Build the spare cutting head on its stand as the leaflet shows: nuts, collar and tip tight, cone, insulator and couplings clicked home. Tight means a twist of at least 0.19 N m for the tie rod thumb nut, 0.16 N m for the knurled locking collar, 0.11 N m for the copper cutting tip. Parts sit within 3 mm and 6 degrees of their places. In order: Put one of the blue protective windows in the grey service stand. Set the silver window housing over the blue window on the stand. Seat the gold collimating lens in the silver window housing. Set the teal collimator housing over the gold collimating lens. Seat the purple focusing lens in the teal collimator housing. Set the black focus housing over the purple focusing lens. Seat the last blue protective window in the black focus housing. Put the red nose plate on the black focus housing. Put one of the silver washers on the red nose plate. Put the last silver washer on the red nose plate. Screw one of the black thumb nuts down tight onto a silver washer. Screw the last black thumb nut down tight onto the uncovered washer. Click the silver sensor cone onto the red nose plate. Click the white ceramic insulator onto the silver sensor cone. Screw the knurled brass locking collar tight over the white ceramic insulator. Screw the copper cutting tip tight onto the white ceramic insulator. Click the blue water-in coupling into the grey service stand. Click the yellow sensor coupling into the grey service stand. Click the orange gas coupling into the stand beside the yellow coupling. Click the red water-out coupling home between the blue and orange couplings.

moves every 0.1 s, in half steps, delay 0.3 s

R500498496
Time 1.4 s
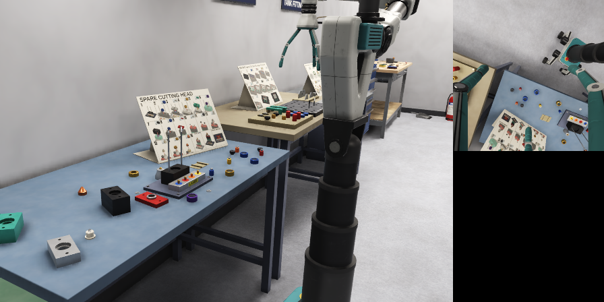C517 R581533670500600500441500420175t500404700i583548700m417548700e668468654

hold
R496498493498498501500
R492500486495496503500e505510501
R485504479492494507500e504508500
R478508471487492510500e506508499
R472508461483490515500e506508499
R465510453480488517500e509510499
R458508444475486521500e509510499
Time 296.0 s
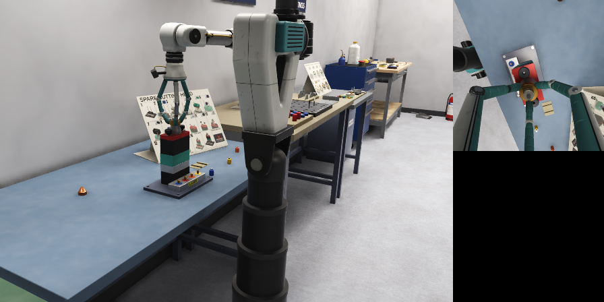C517 R456578594500600500475500597031t500479699i520509699m482512699e534508642

Rt500517495i475491492m519483492
Rt500506498i490497497m507493497
R501496497t500499500i501500500m499500500
Rt500499500i501501500m499500500
Rt500499500i501501500m498501500
Rt500498500i501502500m498501500
Rt500496500i503503500m496502500
Rt500495500i503503500
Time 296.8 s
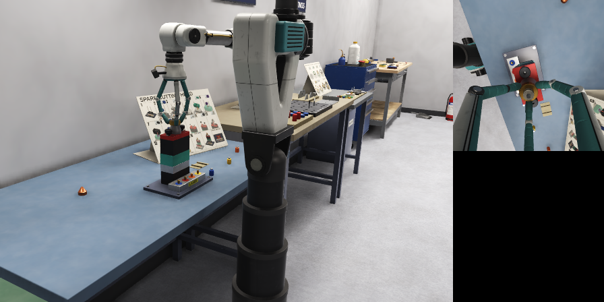C517 R457578594500600500472500596036t500476699i523511699m480513699e534508642

Rm497501500
hold
R501496497i500501500
R501476497
R500452496500498500500t500501500i498500500m501499500
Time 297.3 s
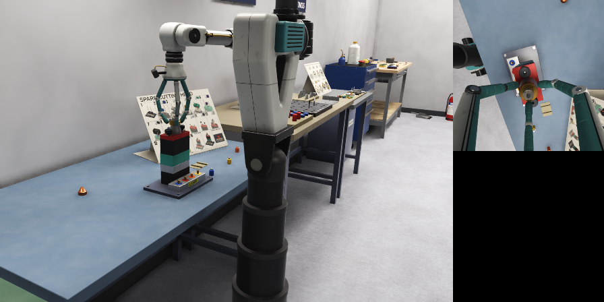C517 R456578594500600500472500596045t500471699i526514700m476515699e534508642

R493434494500494500500t500503499i494497498m505497499
R483430492500488500500t500501500i498499500m500499500
R461446486500478500500t500504500i494497499m505497499
R439468478502466499500t500511498i487493497m513493497
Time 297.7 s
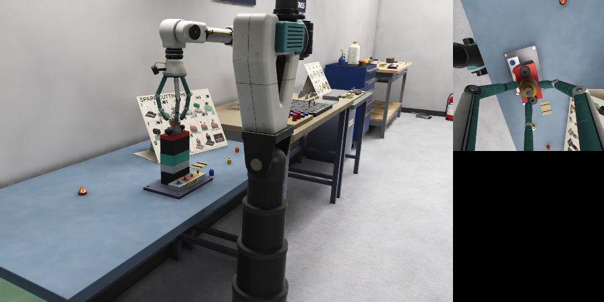C517 R456573594500600500472500596044t500471699i525514700m476514699e534506642

R420498471502458499500t500500501i502501501m499501501
R412522466502452499500t500496501e417508479
R412542466500450500500
R413552465500448500500
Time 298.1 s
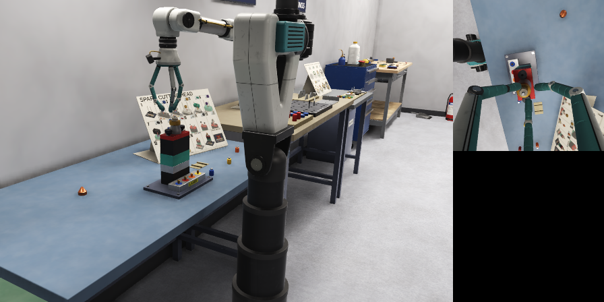C517 R450566592500600500459500591024t500479698i514509697m485509697e528503641

R416558466500448500500
R418560465501448502500
R420562465501448502500
R420564465501448502500
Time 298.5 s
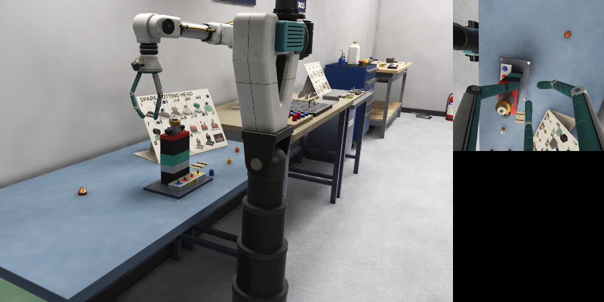C517 R435572587501600500435501576041t500473699i523513700m477514700e513505636

R420564465501448502500
R420566465501448502500
R422564464501450502500
R422566466501450502500
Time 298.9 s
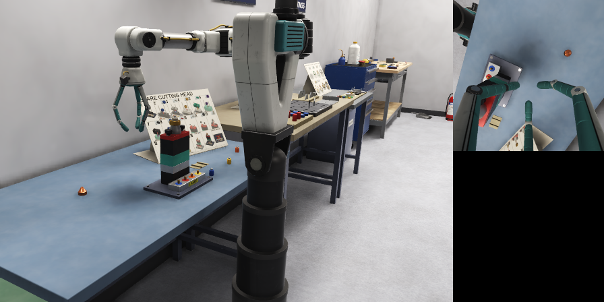C517 R422583582501600500416501554041t500473699i523513700m477514700e501510630

R422566466499448503500e439526448
R422566466499448503500
R422568466501448502500
R425568467501448502500
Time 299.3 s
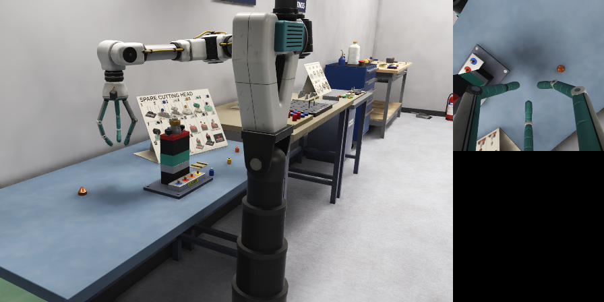C517 R409594577501600500404501529041t500473699i523513700m477514700e489516622

R426570469501448502500
R428572468501448502500
R432572468501450502500
R437572470501452502500
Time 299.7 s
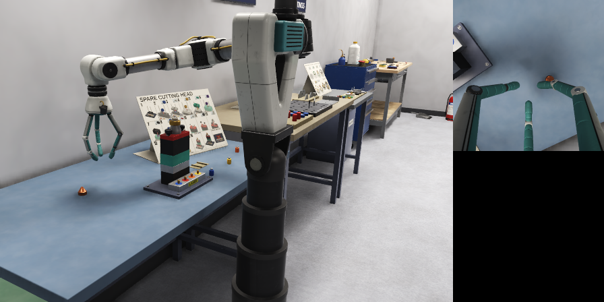C517 R396605572501600500400501500042t500473699i523513700m477514700e479520612

R449564476501458502500
R462554482502466504500
R477536488501478502500
hold
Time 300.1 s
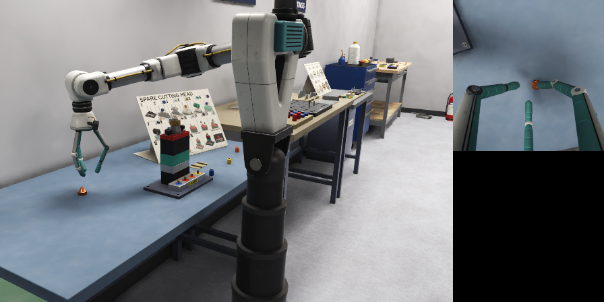C517 R385617567501600500404501472042t500473699i523513700m477514700e470526600

hold
R501500497501498502500
hold
hold
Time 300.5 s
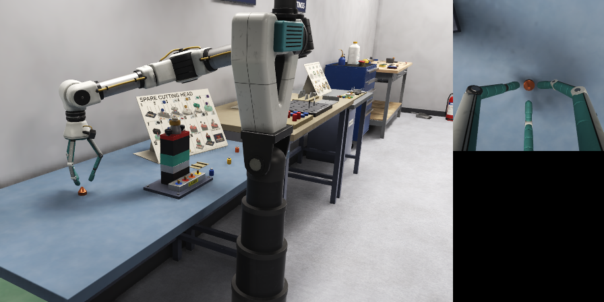C517 R381623566501600500408501460042t500473699i523513700m477514700e467530592

hold
R498512496
R498528496
R498540496e493518479
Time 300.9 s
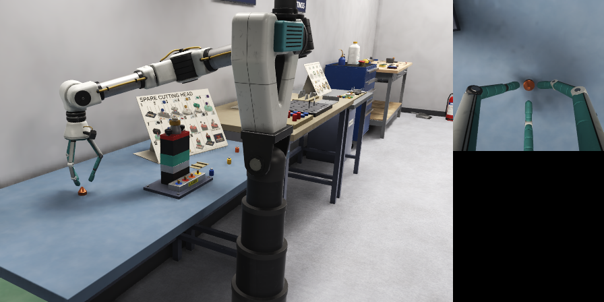C517 R381623566500600500408500460042t500473699i523513700m477514700e467530592

R499544498
R500540500
R501534497
R501522497
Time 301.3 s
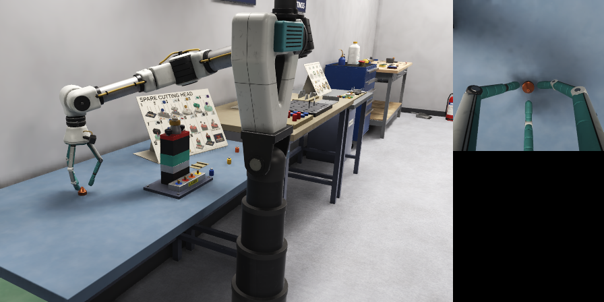C517 R381628566500600500408500460042t500473699i523513700m477514700e466532591

hold
hold
Rt500503500i497498500m502498500
Rt500505500i495497500m504497500
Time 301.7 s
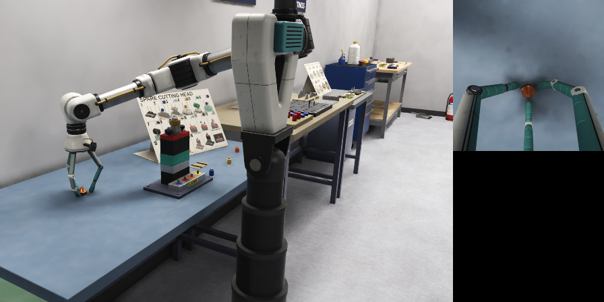C517 R381634566500600500408500460042t500473699i523513700m477514700e466534588

Rt500505500m504497500
Rt500505500i495497500m505498500
Rt500505500i495497500m505498500
Rt500505500i495497500m505498500
Rt500501500i495497500m504497500
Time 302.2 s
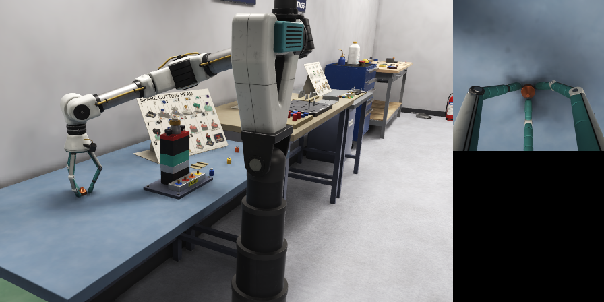C517 R380634566500600500408500460033t500477699i519511700m480511700e466535588

Rt500502499i497498499m502498499
Rt500507498i491495497m508495497
Rt500513496i485492494m514492494
Rt500515495i482490492m518490493
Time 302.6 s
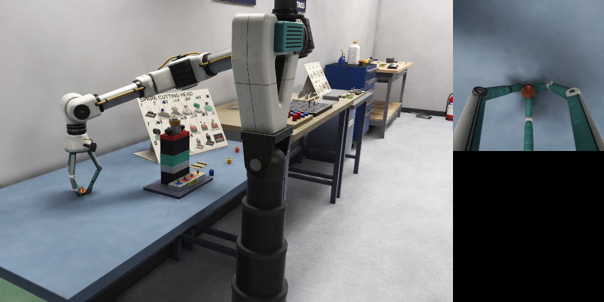C517 R380634566500600500408500460025t500480700i516509700m484509700e466535588

hold
Rt500513496i483489493
hold
hold
R508474499500494500500
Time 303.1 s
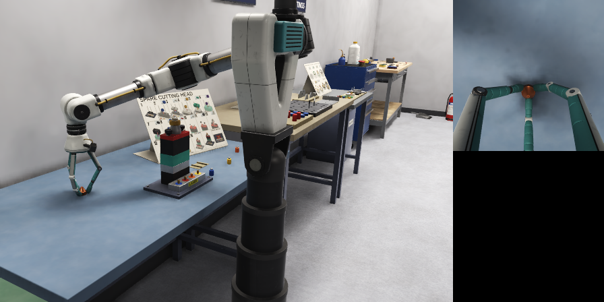C517 R380634566500600500408500460022t500483699i514509699m485509699e466535588

R516450502500486500500
R529428507500474500500
R544418512500462500500e528454571
R556416515500454500500e536450578
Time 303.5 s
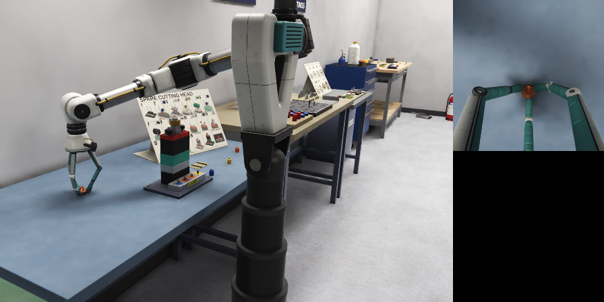C517 R381632566500600500409500459022t500483699i515508699m485509699e466534589

R562416517500450500500e542448578
R568420517499448498500
R569422519499448498500
R571424520499448498500
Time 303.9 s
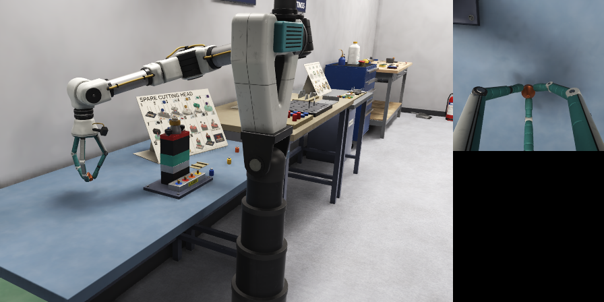C517 R388620568499600501419500441022t500483699i515508699m485509699e471528600

R571424520499448498500
R571424520499448498500
R571424520501448497500
R573426519501448497500
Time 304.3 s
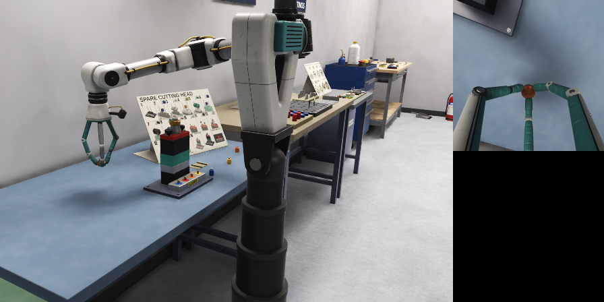C517 R398608572499600500440500420022t500483699i515508699m485509699e479520612

R574426521501448497500e555454548
R574426521499450498500e559454547
R574426521499450498500
R574426521499448498500
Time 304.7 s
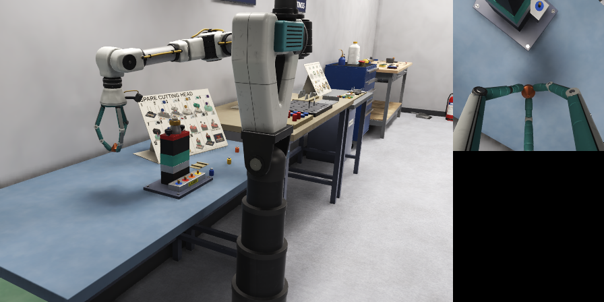C517 R410596575499600500466500406022t500483699i515508699m485509699e488514621

R574428521502448499500i482490493m517489493
R575430522502448499500
R575430522501448497500
R577432524499448498500
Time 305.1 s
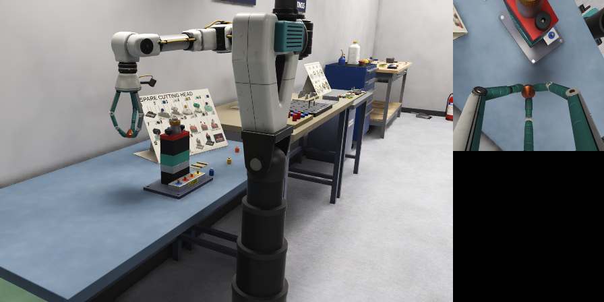C517 R422584579499600500494500400022t500483699i515508699m485509699e498506629

R578436525499448498500
R582442528500450500500
R585450531501450497500
R586466537501450497500e594488527
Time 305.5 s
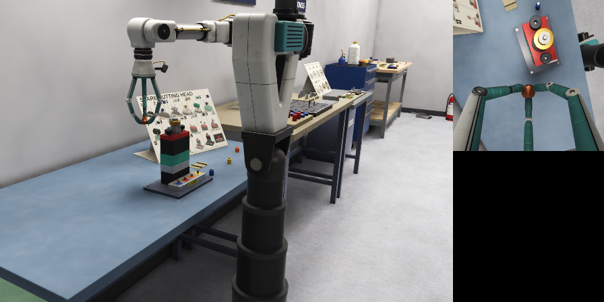C517 R434574583499600500523500403022t500483699i514509699m485509699e508501634

R583482541501452497500e594492523
R570500537499458498500
R556512528500466500500
R533510516500478500500
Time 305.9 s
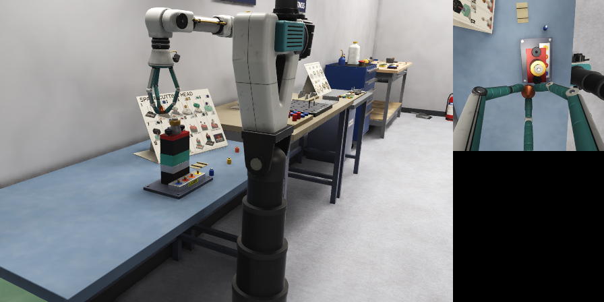C517 R448566589499600500549500413022t500483699i514509699m485509699e522498639

hold
hold
R501498497t500512496i483489493m519490492
R501498497
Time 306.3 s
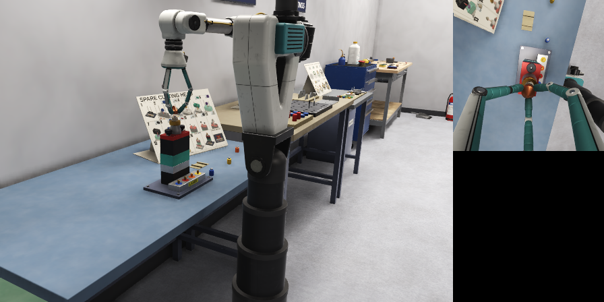C517 R456568594499600500564500423022t500483699i514509699m485509699e534499642

hold
Rm517490493
hold
R501502497
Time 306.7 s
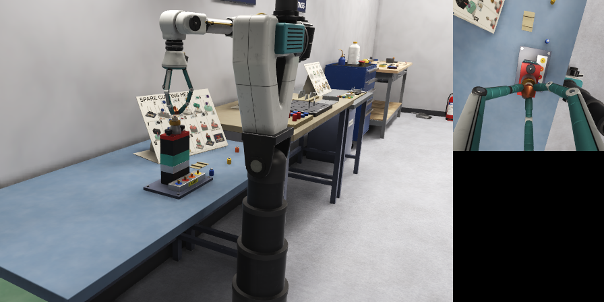C517 R456568594500600500565500424022t500482699i515508699m486509699e534499642

R501506497
R500510496
R500512496
R500512496
R503508497
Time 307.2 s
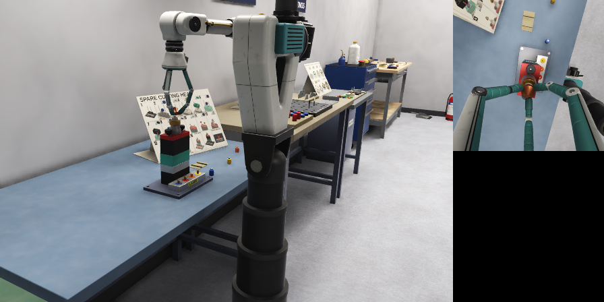C517 R456569594500600500565500424022t500482699i515508699m486509699e535499642

hold
hold
R501502497500544500500t500515496i479489492m520487492
R501500497500588500500t500518494i474487489m524484489
